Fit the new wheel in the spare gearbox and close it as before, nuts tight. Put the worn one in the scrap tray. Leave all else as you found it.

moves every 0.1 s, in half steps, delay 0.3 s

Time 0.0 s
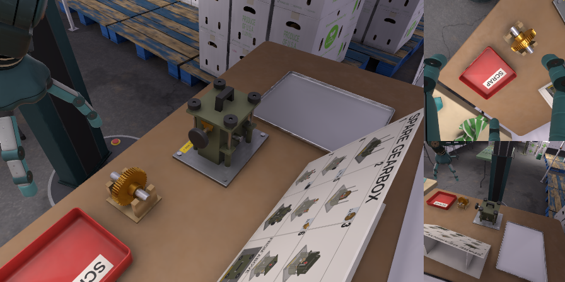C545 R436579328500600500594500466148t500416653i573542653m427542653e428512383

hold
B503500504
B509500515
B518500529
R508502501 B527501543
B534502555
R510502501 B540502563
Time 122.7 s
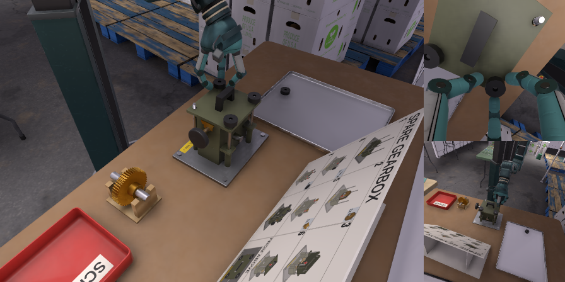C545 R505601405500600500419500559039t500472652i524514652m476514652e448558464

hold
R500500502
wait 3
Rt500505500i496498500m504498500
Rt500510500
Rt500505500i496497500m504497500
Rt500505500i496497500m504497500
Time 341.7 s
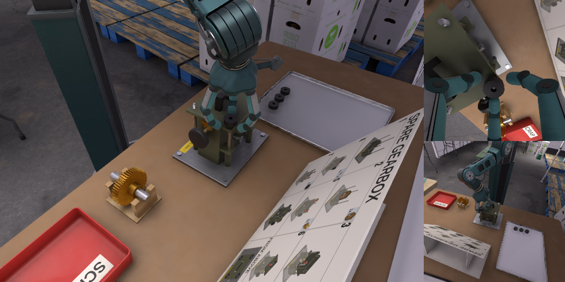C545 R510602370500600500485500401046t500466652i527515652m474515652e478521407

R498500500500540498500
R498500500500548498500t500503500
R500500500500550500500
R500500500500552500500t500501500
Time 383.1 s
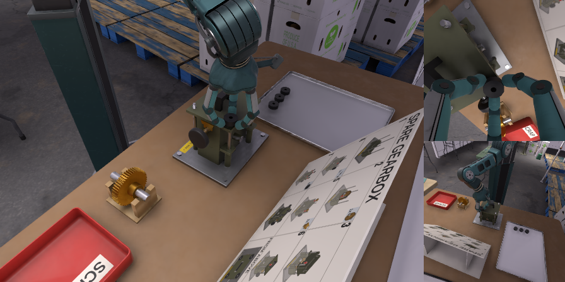C545 R511601370500600500485500401029t500477652i520511652m481511651e478522407

Rt500495501i507504501
Rt500497501i504503501m496502501
hold
R500500500500512500500t500499500
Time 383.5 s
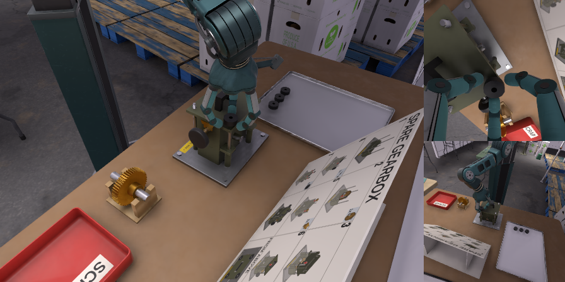C545 R510601370500600500485500401041t500471652i525515652m475514652e478522407

R500498500500526500500t500499500
R500498500500536500500
R500500500500544500500
R500500500500548500500
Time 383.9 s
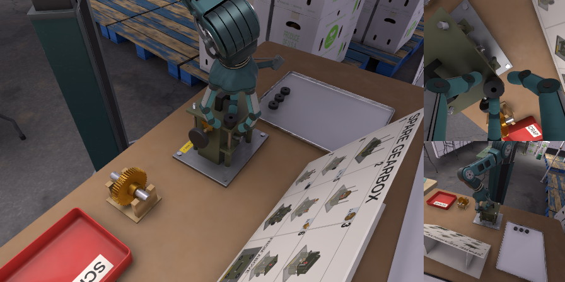C545 R511601370500600500475500403045t500469652i527516653m474515652e477524409

R500500500500552500500
R500502500500554500500
R500502502500554500500
R500500502498556498500
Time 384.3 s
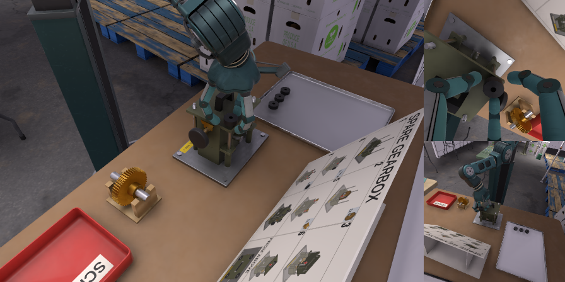C545 R511601369499600500442500418045t500469653i527516653m474515652e472531413

R500500500498560498500
R500500500500564500500
R500500500500564500500
R500500500500542500500
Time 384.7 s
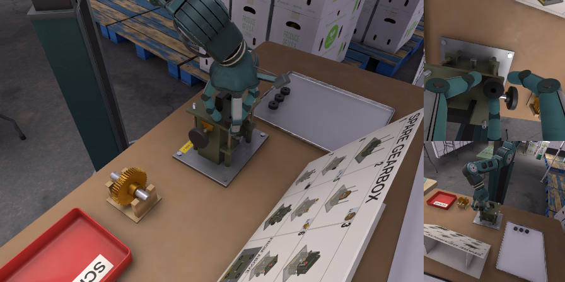C545 R511601370500600500413500451045t500469653i527516653m474515652e467538421

hold
R500500500
hold
Rt500502500i498499500m501499500
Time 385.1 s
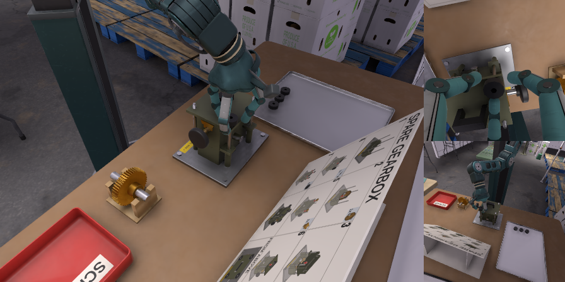C545 R511601370500600501402500480045t500469653i527516653m474515652e465542426

Rt500508500i493496500m506496500
Rt500512500i489494500m510494500
Rt500502499i497498499m502499499
Rt500510496i486492494m513492494
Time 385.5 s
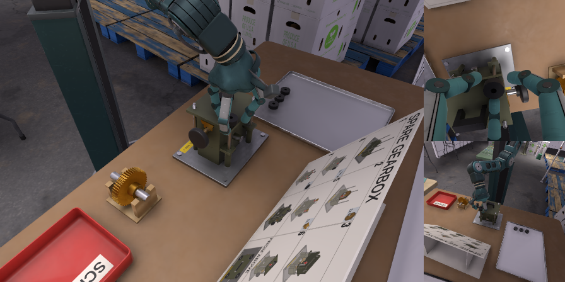C545 R511601369500600500402500480041t500471653i525515653m475514652e465542426

Rt500518491i479488487m522487487
R500500500500498500500t500523489i473485483m528484483
R500498500500476500500t500517492i480489488m521488488
R500498500500450500500
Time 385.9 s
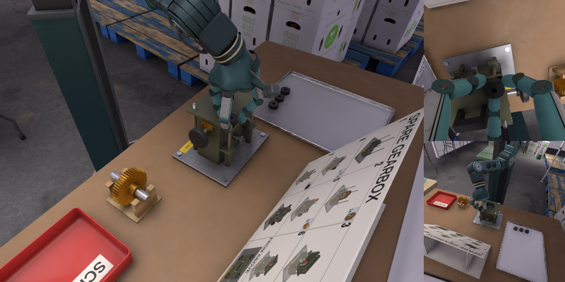C545 R511601370500600500402500480025t500478651i517510651m481511651e465542426

R500498498500438500500
R498498498500438500500t500518491i479488487m522487487
R498498500500442500500t500520490i476486485m525485485
R498498500500446500500t500523488i473485482m528484482
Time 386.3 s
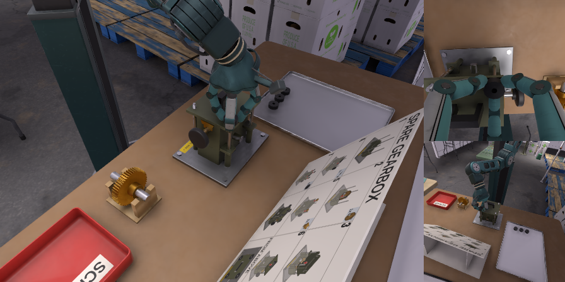C545 R511601370500600500413500451025t500479651i517510651m482511651e467538421

R498500498500448500500t500524487i472484480m529483480
R498500498500450500500t500521489i474485483m526485483
R498500498500450502500t500523487i472484480m529484480
R500500496500452502500
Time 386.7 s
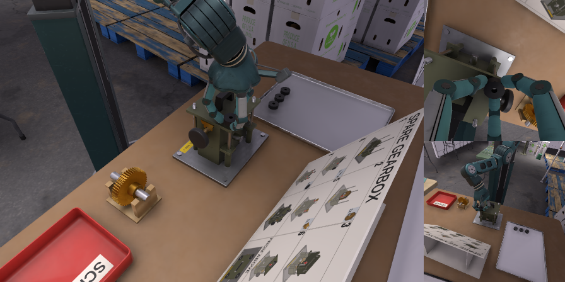C545 R511601370500600500441500419024t500479651i517510651m482510651e471532414

R500498496500456500500
R498498498500460500500i472484481m529484481
R498498498500474502500
hold
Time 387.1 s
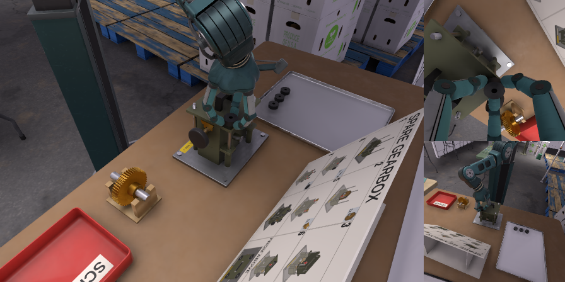C545 R511601370500600500474500404024t500479651i517510651m482510651e476524409

hold
R498498498498500500500t500519490i477487485m524487485
Rt500507497i490495496m510495496
Rt500499500i500500501m500500501
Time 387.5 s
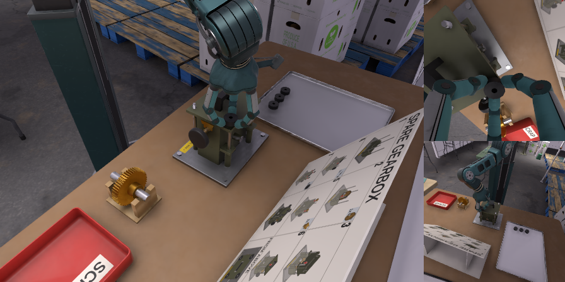C545 R511601370500600501485501401024t500479651i517510651m482510651e478521407

R500500498t500499500i501500500m499501500
Rt500499499i501501499m499501499
Rt500499499i501501499m498501499
Rt500496500i505503500m496502500
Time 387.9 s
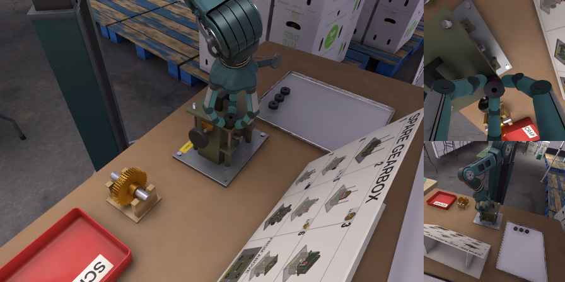C545 R511601370500600500485500401028t500477652i518511652m481511652e478522407

Rt500493501i507504501m494504501
Rt500493501
Rt500496501i504502501
R500500502500502500500i502501501m498501501
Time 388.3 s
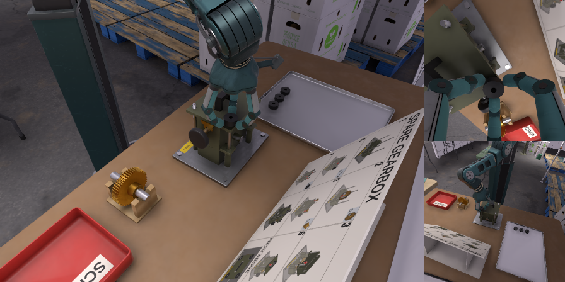C545 R511601370500600500485500401037t500473651i523513651m477513651e478521407

R500500502500512500500
R500500500500526500500i501501500
R500498500500538500500
R500500502500544500500
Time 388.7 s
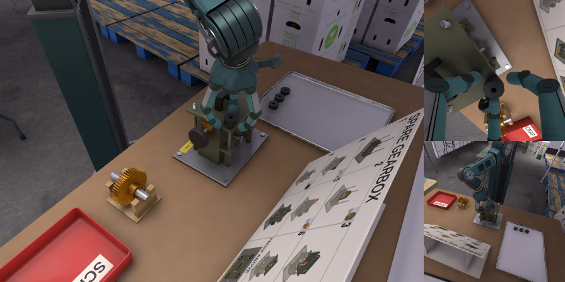C545 R511601370500600500481500402045t500469652i526515653m473515652e478523408

R500500502500548498500
R498500500500552498500
R498500498500554500500
R500500498500554500500
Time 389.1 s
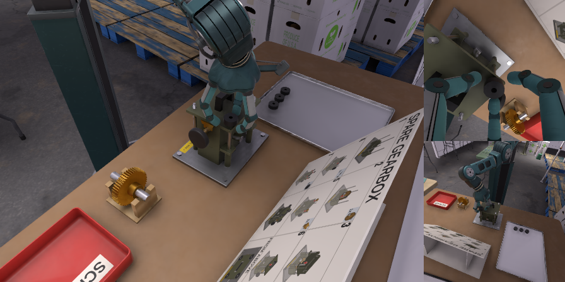C545 R511601370500600500451500413046t500469652i527516652m473516653e473529412

R502500500500556500500
R500500500500560500500
R500500500498564500500
R498500502498564498500
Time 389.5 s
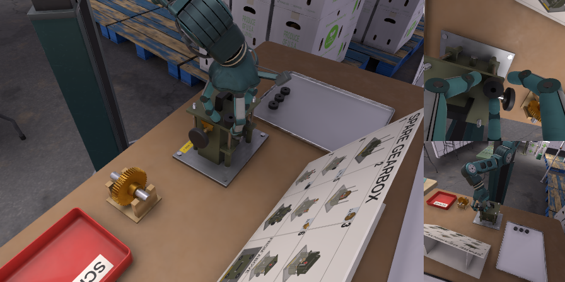C545 R511601370500600501419500441046t500469652i527516652m473516653e469536418

R500500502500542498500
hold
hold
hold
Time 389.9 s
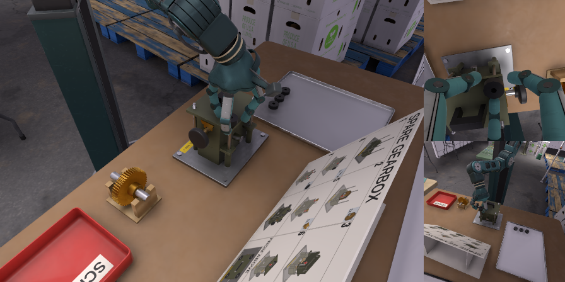C545 R510601370500600500402500480046t500469652i527516652m473516653e465542426

hold
hold
R498500502
hold
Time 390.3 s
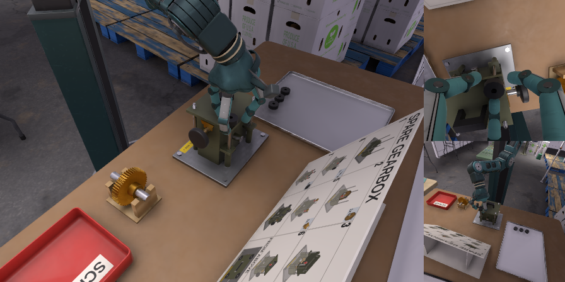C545 R511601369500600500402500480046t500469652i527516652m473516653e465542426

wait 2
Rt500505500i496498500m505497500
Rt500510500i491495500m510494500
Rt500512500i490494500m510494500
Rt500503499i496498499m504498498
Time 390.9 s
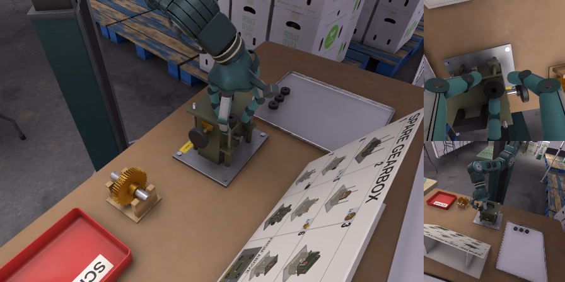C545 R510601370500600500402500480046t500469652i527516652m473515653e465542426

Rt500510496i487493494m513492493
Rt500518491i479488487m523487486
Rt500522489i474485484m527484483
Rt500517491i480488488m522487487
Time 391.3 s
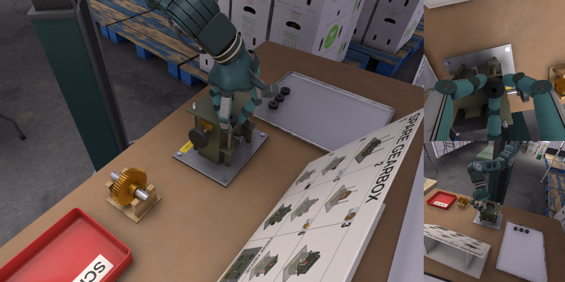C545 R510601370500600500402500480028t500477652i520511652m481511653e465542426

R502498500500488500500t500517492
R500498500500462500500i481489489m521488488
R500498500500442500500
R500498500500438500500
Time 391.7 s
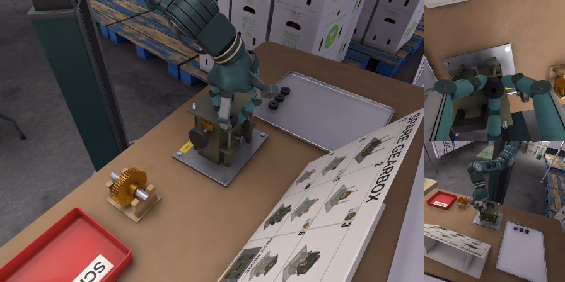C545 R510601370500600500403500476024t500479651i517510651m482510651e465542425

R500498500500442500500t500518491i479488488m522487487
R500498502500444500500
R500498502500446500500t500517492i481489489m521487488
R500498502500448502500m521487488
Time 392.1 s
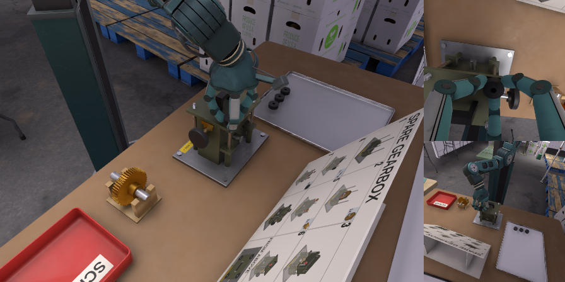C545 R510601370500600500422500437024t500479652i517510651m483510651e469536418

R500500502500450502500m520487488
R500500502500452500500
R500500502500454500500
R500500502500456500500
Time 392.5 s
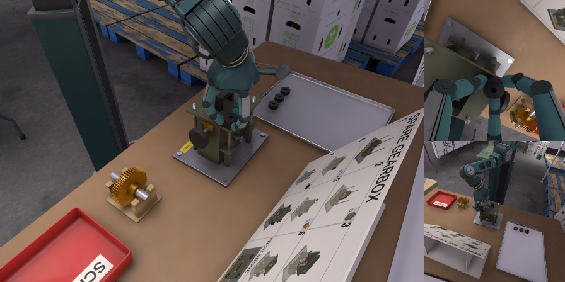C545 R511601370500600500453500411024t500479652i518510651m483510652e473529412

R500498502500466500500t500518490i479487487m522486486
R500498502500484502500i479487487m522486486
Rt500521489i476486485m525484484
R500498502500500500500t500523488i474484482m527483481
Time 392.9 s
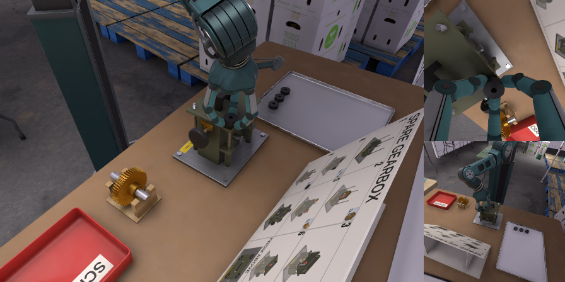C545 R511601370500600500483500401024t500479652i518510651m483510651e477523408

Rt500524487i472483481m529482480
Rt500514494i484490491m517489491
Rt500501500i498499500m502499500
Rt500499500i501500500m499500500
Rt500499500i501501500m499501500
Rt500498499i501501499m499501499
